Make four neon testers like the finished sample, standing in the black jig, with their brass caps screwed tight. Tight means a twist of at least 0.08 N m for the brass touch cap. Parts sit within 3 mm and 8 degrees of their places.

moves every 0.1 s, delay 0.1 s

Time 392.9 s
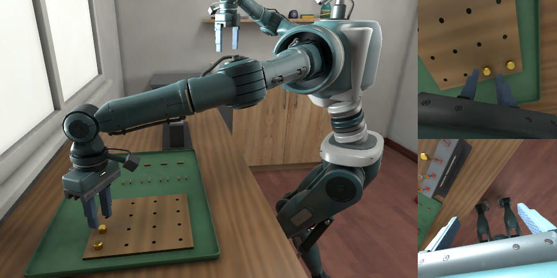C522 R515530553500600500555500584110e565508599 L441601383499600500465500406032e514529393

L500500500
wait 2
L500506500
L500511500
L500513501
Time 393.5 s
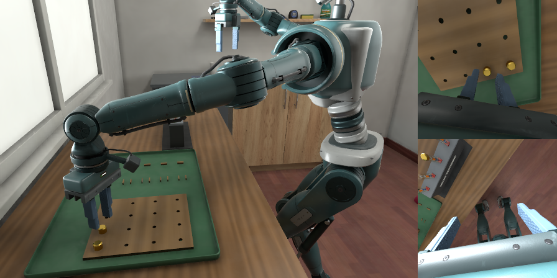C522 R515530553500600500555500584110e565508599 L441603383499600500465500406032e513530393

L500511501
L500508500
L500505500
hold
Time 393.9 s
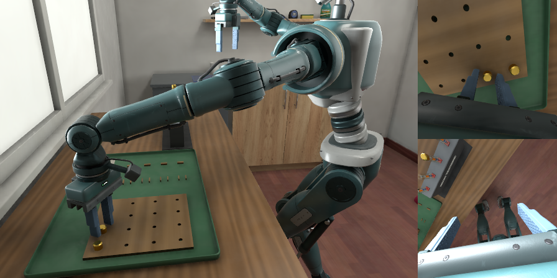C522 R515530553500600500555500584110e565508599 L441607383499600500465500406032e513531394

hold
L500500500500500500479
hold
hold
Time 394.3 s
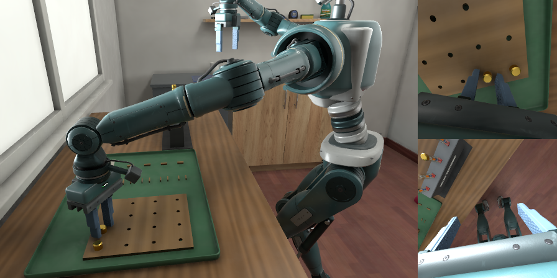C522 R515530553500600500555500584110e565508599 L441608383499600500465500406021e512531394

hold
hold
hold
L500499500500500500492
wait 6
L499493500
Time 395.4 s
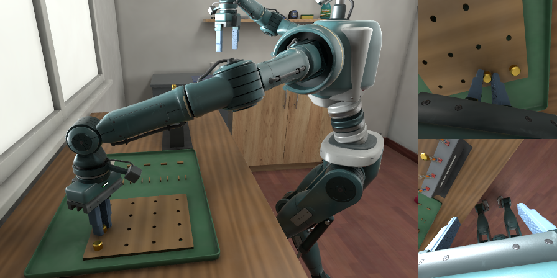C522 R515530553500600500555500584110e565508599 L441607383499600500465500406017e513531394

L499485501500499500500
L501477507500497500500
L504473517500494500500
L506477531500489500500
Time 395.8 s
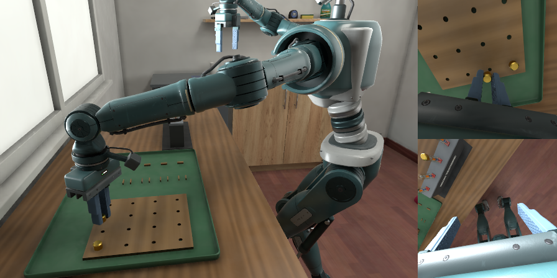C522 R515530553500600500555500584110e565508599 L441598386499600500470499405017e516528391

L508482543500485500500
L509483549500483499500
L509482551500482499500
L510482551500482500500
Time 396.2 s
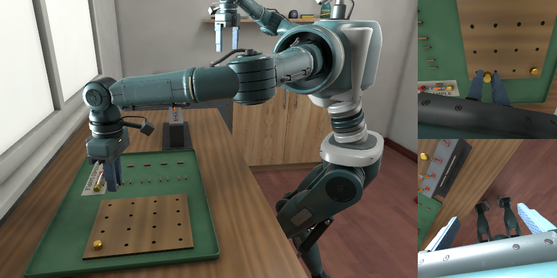C522 R515530553500600500555500584110e565508599 L445590407499600499494499400017e518526390

L511482552501482500500
L511482552501481500500
L510483552500481499500
L509484553500482499500
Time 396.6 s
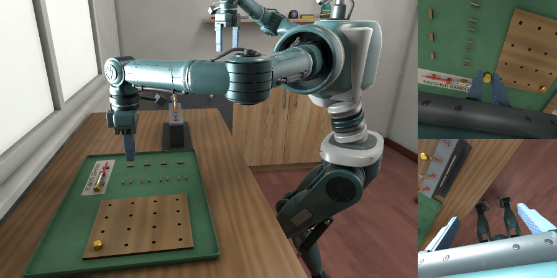C522 R515530553500600500555500584110e565508599 L450582430499600499522499402017e515527392

L508484552501482500500
L510483551501482500500
L511483551500482500500e478502520
L511482551500481500500e477500523
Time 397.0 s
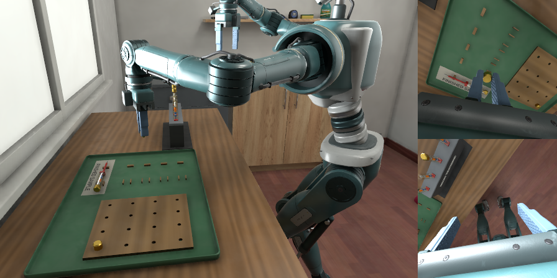C522 R515530553500600500555500584110e565508599 L454575452499600499547499412017e506529399

L510482550500481499500
L510481551501482499500
L509481552501482500500
L510484552500482500500
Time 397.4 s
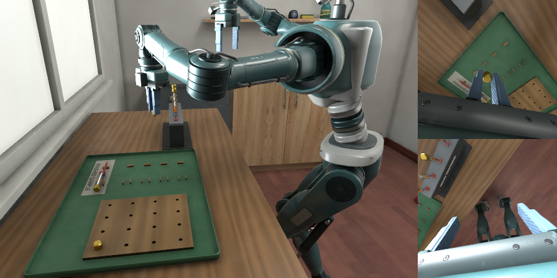C522 R515531553500600500555500584110e565508599 L458566475500600499570500428017e496529413

L510486553500482500500
L508489553500481500500e481491540
Re500501500 L507492552500481500500e485486541
L508497554500482500500e487492544
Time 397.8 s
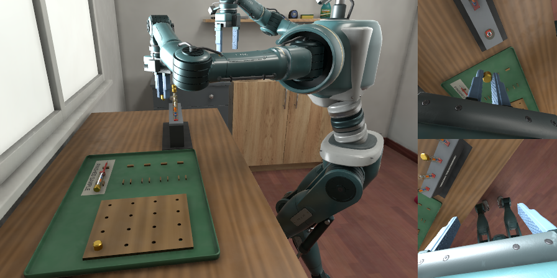C522 R515530553500600500555500584110e565508599 L462561498500600499587499451017e487526431

L509502553501483500500e491492542
L509503549501483500500e494489539
L507502542501485500500e496494537
L505506530501490500500e498498526
